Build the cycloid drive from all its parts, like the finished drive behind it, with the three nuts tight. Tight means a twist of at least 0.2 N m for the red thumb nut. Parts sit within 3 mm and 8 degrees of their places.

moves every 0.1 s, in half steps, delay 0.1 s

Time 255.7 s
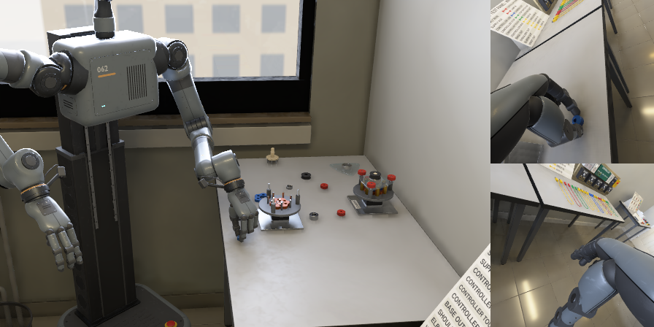C524 R396679531500600500571500429096t517487622i529606623m506607625r482607621e319572578 L504715610500600500441500581005t516469624i525440625m506456571r487459563e464668716

L502470499
L503460500498506501500
L513444510500524500500
L523432520500542500500
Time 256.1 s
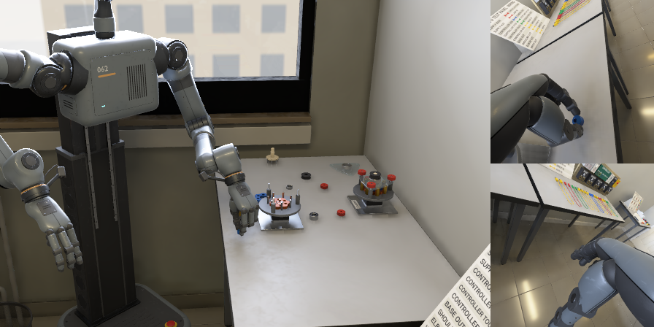C524 R396680531500600500571500429096t517487622i529606623m506607625r482607621e319572578 L504708611499600499444500583005t516469624i525440625m506456571r487459563e466667717

L533432530500554500500
L538440536501560502500
L541446537501562502500
L540450535500562503500
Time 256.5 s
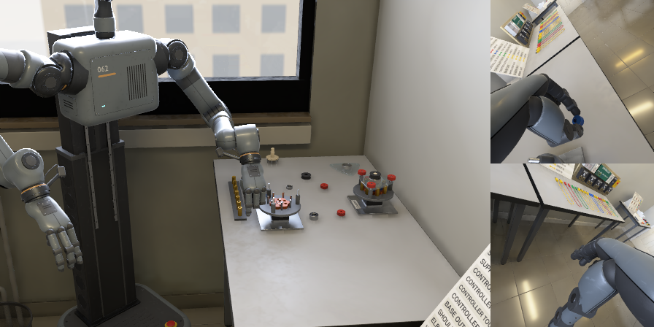C524 R396679531500600500571500429096t517487622i529606623m506607625r482607621e319572578 L511695617500600500480500598005t516469624i525440625m506456571r487459563e480658725

L541454537498560501500
L542460538498560501500
L545468541501562502500
L549474543501562502500
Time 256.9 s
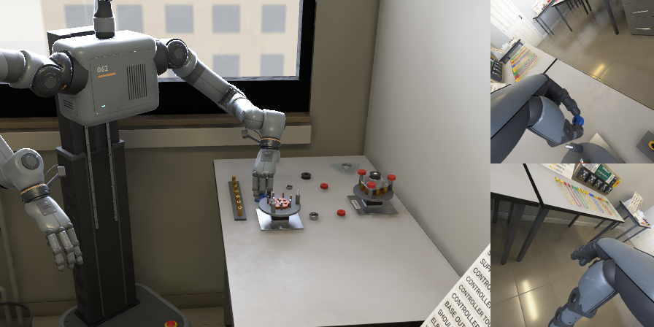C524 R396679531500600500571500429096t517487622i529606623m506607625r482607621e319572578 L519686625500600500525500597005t516469624i525440625m506456571r487459563e493645730

L554488547500562503500
L555504548498560501500
L551526547500556500500
L543544540501548502500
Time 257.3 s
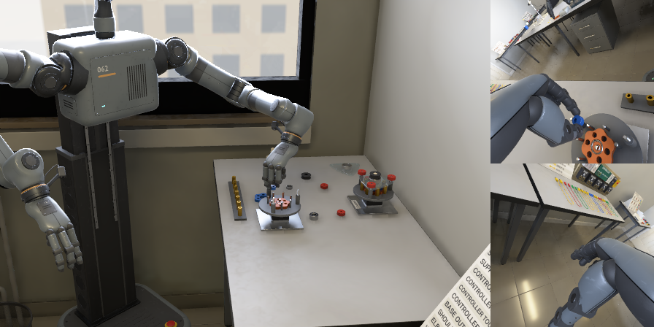C524 R396680531500600500571500429096t517487622i529606623m506607625r482607621e319572578 L530685636500600499565500576005t516469624i525440625m506456571r487459563e501638727

L527546525501532502500
L511536511500514500500
L502520503502504499500
hold
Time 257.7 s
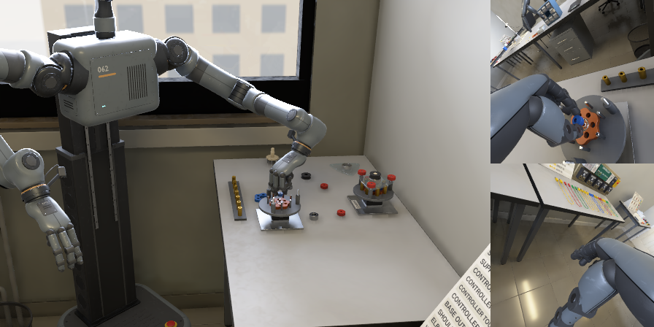C524 R396680531500600500571500429096t517487622i529606623m506607625r482607621e319572578 L535693640499600499579501562005t516469624i525440625m506456571r487459563e503638722

hold
hold
hold
L499500498501500494500
L496502498500500490500
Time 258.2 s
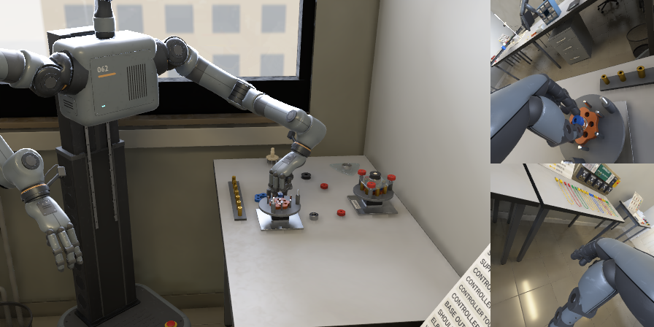C524 R396680531500600500571500429096t517487622i529606623m506607625r482607621e319572578 L535694640499600500579500562005t516469624i525440625m506456571r487459563e503638721

L496506498500500493500
L498508501
L500510500
L500512500
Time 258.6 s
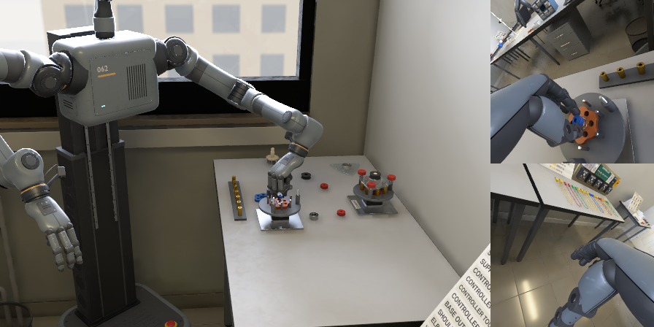C524 R396679531500600500571500429096t517487622i529606623m506607625r482607621e319572578 L535695640504600500578496562005t516469624i525440625m506456571r487459563e502638723

L500510500
L500510500
L500510500
L500508500
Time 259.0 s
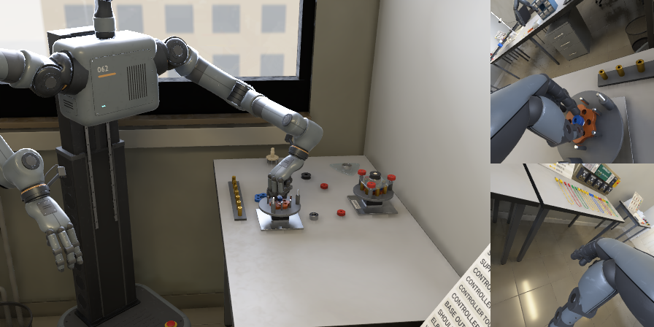C524 R396679531500600500571500429096t517487622i529606623m506607625r482607621e319572578 L535697640504600500578497562005t516470624i525440625m506456571r487459563e502639722

L500506500
L500500500
hold
hold
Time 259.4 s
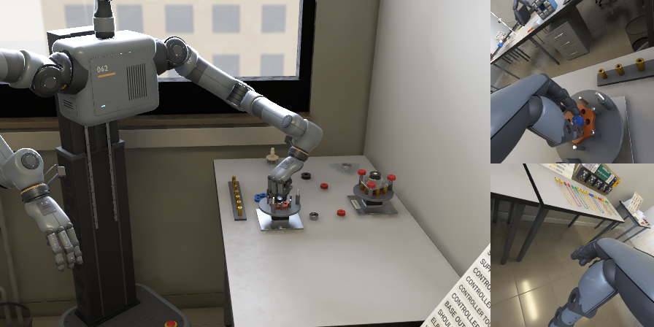C524 R396679531500600500571500429096t517487622i529606623m506607625r482607621e319572578 L535698640504600500579497562005t516470624i525441625m506456571r487459563e502639722

hold
hold
hold
Lt501497499i500502500
Lt500499500i500501500
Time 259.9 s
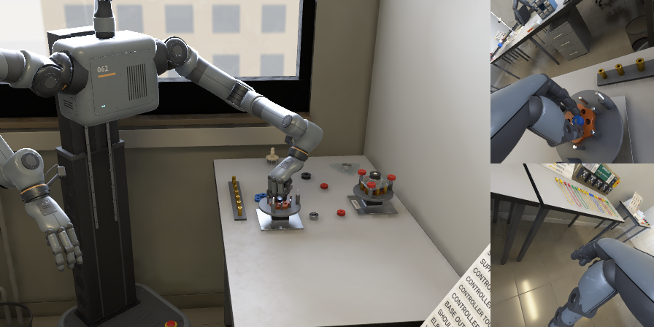C524 R396679531500600500571500429096t517487622i529606623m506607625r482607621e319572578 L535698640504600500578497562005t516470624i525441625m506456571r487459563e502639722

Lt500501500i500499500
Lt500502500i500498500
Lt500502500i500497500
Lt500503500i500497500
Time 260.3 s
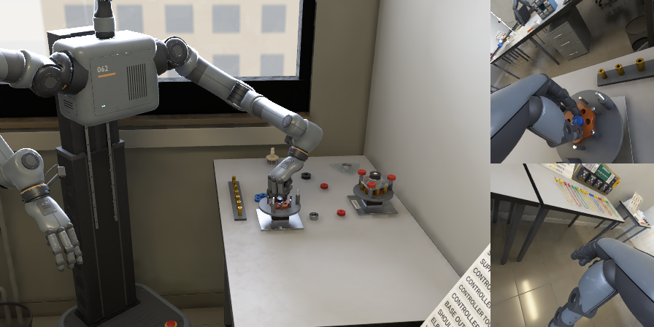C524 R396679531500600500571500429096t517487622i529606623m506607625r482607621e319572578 L535698640504600500578497562007t516471624i525440625m506456571r487459563e502639722

Lt500503500i500495500
Li500495500
hold
Li500497500
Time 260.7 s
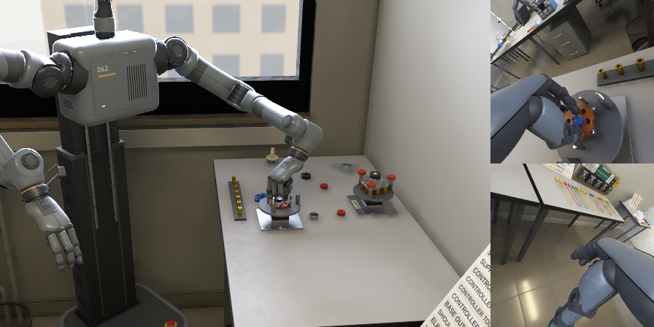C524 R396679531500600500571500429096t517487622i529606623m506607625r482607621e319572578 L535698640504600500578497562012t516475624i525436625m506456571r487459563e502639722

hold
L500498500
L500492500t501504500i501494500m500500501r500500501
L500478500500496500500t501506499i501493500m500500502r500501502
L502464509500492500500t500504499i500496500m500500503r500501503
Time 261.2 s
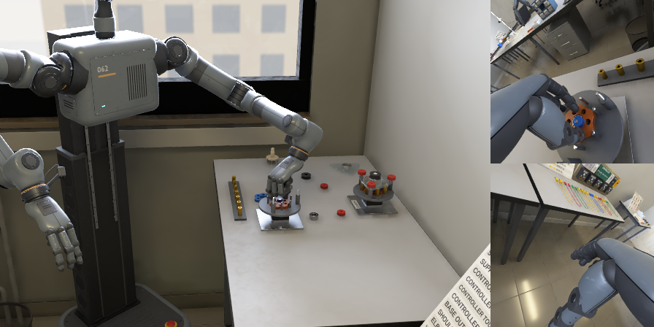C524 R396680531500600500571500429096t517487622i529606623m506607625r482607621e319572578 L535697640504600500578497562015t516476624i525432625m506456571r487459563e502639722

L508456530500482500500t500502500
L512460551498474501500
L518476569498468501500m500500501
L520496578498466501500
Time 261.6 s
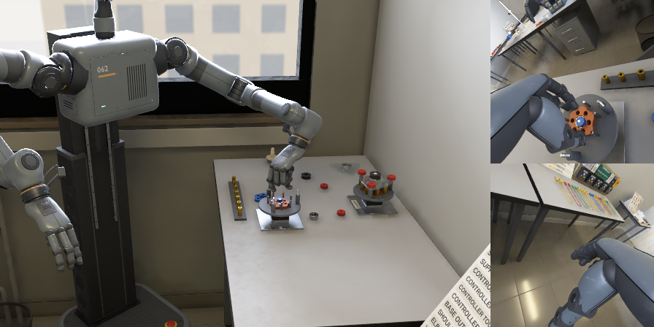C524 R396680531500600500571500429096t517487622i529606623m506607625r482607621e319572578 L536689645504600501570497571022t517480624i526428625m506456574r487460566e501636731

L519510577498464501500
L518516572498464501500
L518518569498464501500
L517522568501464502500
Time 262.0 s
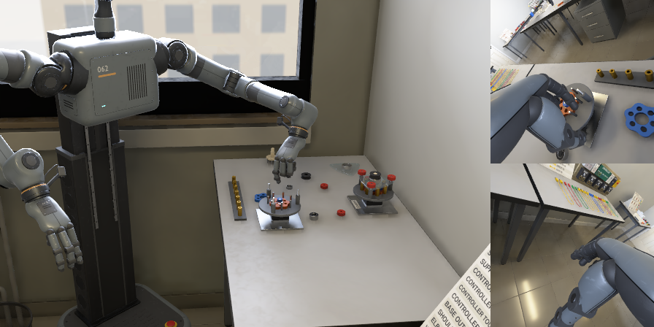C524 R396679531500600500571500429096t517487622i529606623m506607625r482607621e319572578 L540690662503600500549498587022t517480624i526428625m506456575r487460566e494633746

L517524568501464502500
L517524568498466501500
L518524569498466501500
L518526569498464501500
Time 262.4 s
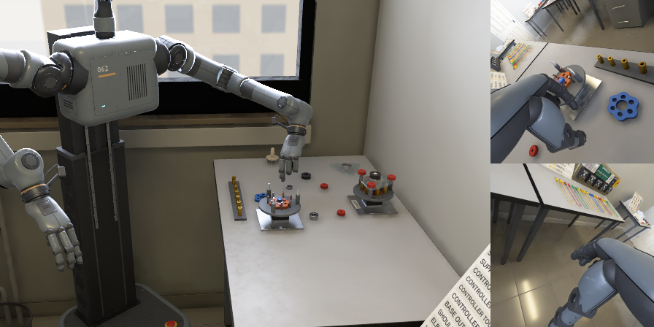C524 R396679531500600500571500429096t517487622i529606623m506607625r482607621e319572578 L543694677502600500524499597022t517480624i526428625m506456575r487460566e485632756

L519528574500464500500
L520534575500466500500
L517546568501470502500
L513552553501476502500
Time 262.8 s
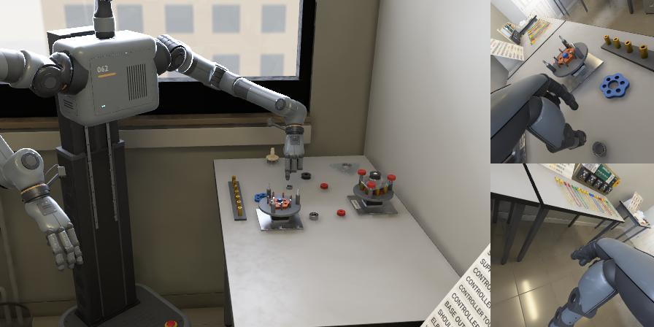C524 R396679531500600500571500429096t517487622i529606623m506607625r482607621e319572578 L547701692501600500498500600022t517480624i526428625m506456575r487460566e476632763

L506548528500486500500
L502534509500494500500
L500516500
hold
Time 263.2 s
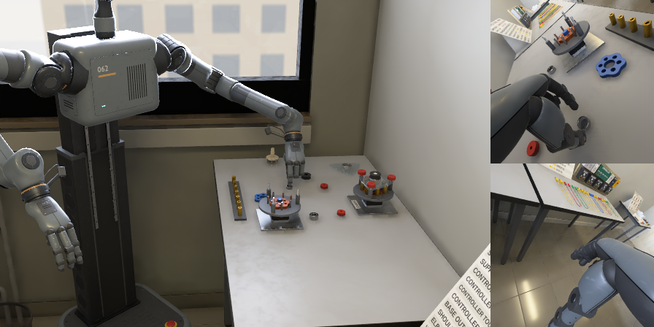C524 R396679531500600500571500429096t517487622i529606623m506607625r482607621e319572578 L549710700500600500486500599022t517480624i526428625m506456575r487460566e473635763

hold
L500510497t500498500
L500520497t500497499i500501500
L500522497499498498500t500496499i500502500m500500498r500500499
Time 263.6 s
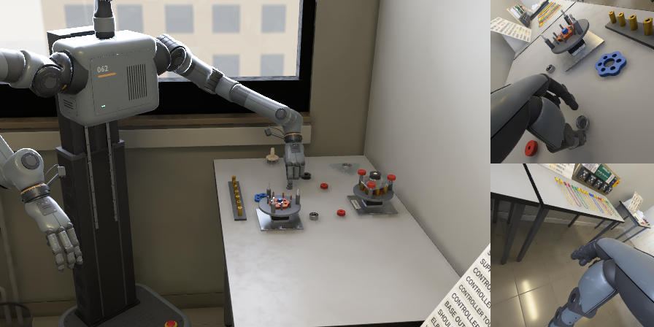C524 R396679531500600500571500429096t517487622i529606623m506607625r482607621e319572578 L549711699500600500486500599021t517480624i526428625m506456575r487460566e473636762

L502516499t500499500i500500501m500500501r500500501
L500510500500500500500t500498500i500501500m500500499r500500499
Lt500502500m500500501r500500501
Lt500501500
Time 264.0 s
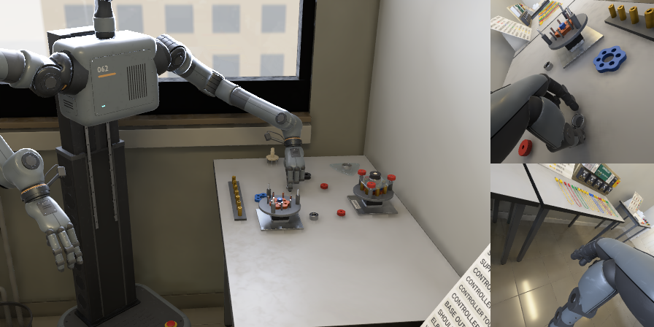C524 R396679531500600500571500429096t517487622i529606623m506607625r482607621e319572578 L549715699501600499485501599018t517477623i526429625m506456575r487460566e473638761

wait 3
Lt500498500i500502500
Lt500496500i500504500
hold
Lt500497500i500504500
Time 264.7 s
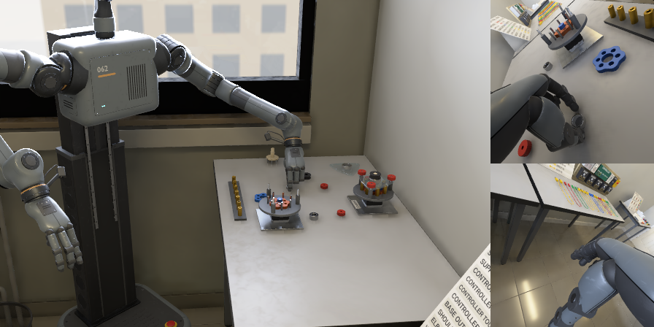C524 R396680531500600500571500429096t517487622i529606623m506607625r482607621e319572578 L549715699500600500485501599015t517475623i526431625m506456575r487460567e473638761

Lt500497500i500504500
Lt500497500i500504500
Lt500497500i500505500
Lt500497500i499505500
Lt500499500i500503499m500500499r500500499
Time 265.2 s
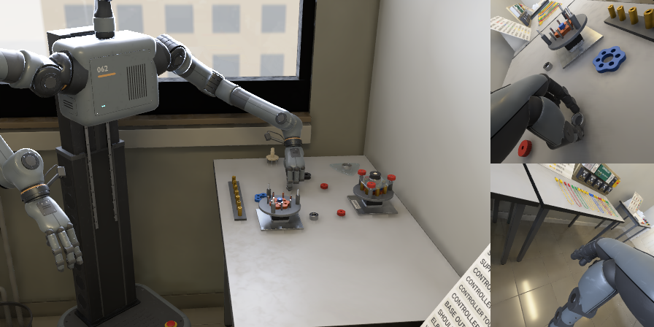C524 R396680531500600500571500429096t517487622i529606623m506607625r482607621e319572578 L549715699500600499485501599010t517472623i525435625m506456575r487460567e473638761

L501502502i500502499m500500498r500500498
Lm500500497r500500497
hold
Lt501498499i500503499m500500498
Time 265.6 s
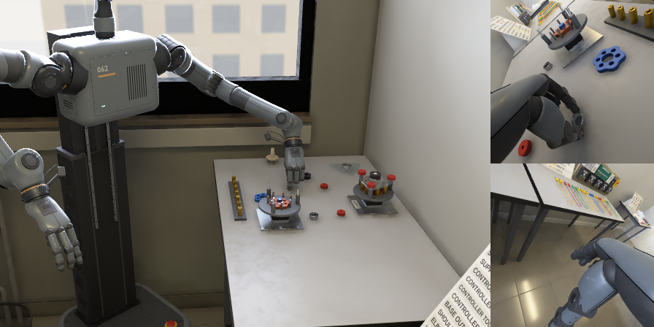C524 R396680531500600500571500429096t517487622i529606623m506607625r482607621e319572578 L549715699500600500485500599009t516472624i525435625m506456572r487460564e473638761

hold
hold
L500494500
L500484500
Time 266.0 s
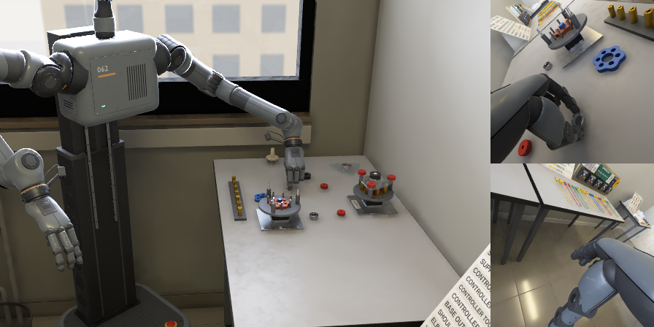C524 R396680531500600500571500429096t517487622i529606623m506607625r482607621e319572578 L549715699500600500485500599010t517472623i525436625m506456571r487460564e473638761

L500472500
L499462496500502500500e503478513
L494448479500512500500
L489440460500524500500
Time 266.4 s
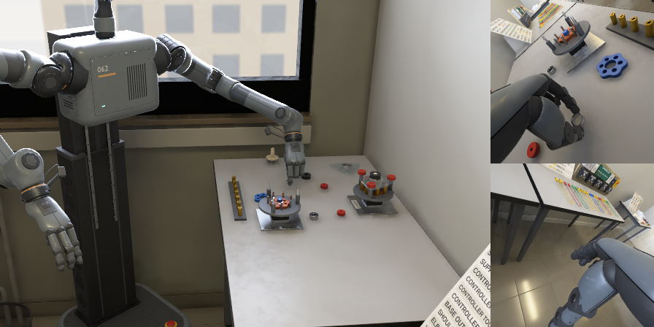C524 R396679531500600500571500429096t517487622i529606623m506607625r482607621e319572578 L549708698501600500487500599010t517472623i525436625m506456571r487460564e473635763

L486448443500532500500
L483462432500534500500
L483472429500536500500
L483476432500536500500
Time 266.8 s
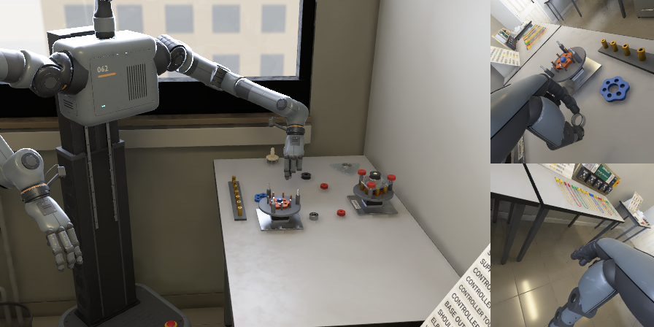C524 R396679531500600500571500429096t517487622i529606623m506607625r482607621e319572578 L546698686501600500511500599010t517472623i525436625m506456571r487460564e479632761

L483478435500536500500
L484478437500534500500
L484478437500534503500
L484478437500536503500
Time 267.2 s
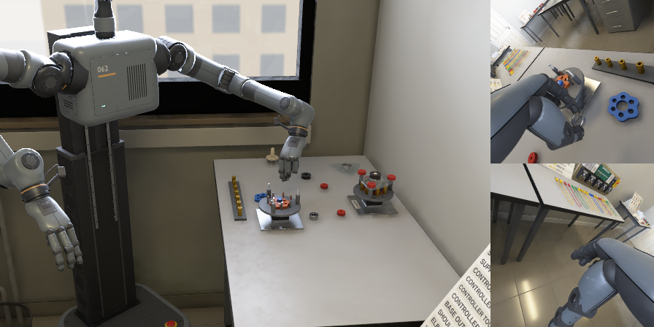C524 R396679531500600500571500429096t517487622i529606623m506607625r482607621e319572578 L542693672501600500536500593010t517472623i525436625m506456571r487460564e488633753

L484480434500536500500
L484484434500534500500t500497500i500502500r500499499
L481488429500534500500
L480492425500534500500
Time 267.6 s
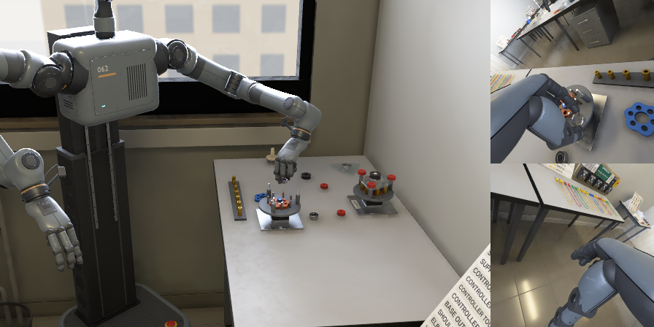C524 R396679531500600500571500429096t517487622i529606623m506607625r482607621e319572578 L539690657500600500559500580009t517472623i525436625m506456571r487459563e496634741

L480502422500532500500
L481512426500528500500
L487520450500518500500
L494524479
